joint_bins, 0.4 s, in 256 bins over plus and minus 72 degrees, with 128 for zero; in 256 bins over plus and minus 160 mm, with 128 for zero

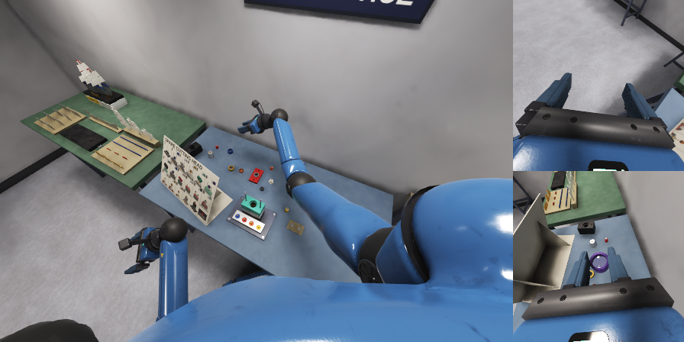R joints 4 43 61 45 -69 125, 798 -117 1078, 56 62 -55, 74 -67 0, 34. L joints -8 -16 130 -59 -109 -106, 321 365 1001, 0 82 -57, 100 0 0, 94. Torso joints 729. Base. Camera 103 -17 1646, 58 -14 -80, -24 -97 0

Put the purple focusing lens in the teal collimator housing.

134 102 173 128 111 138 0 128 128 128 128 128 128 255 128 128 128 128
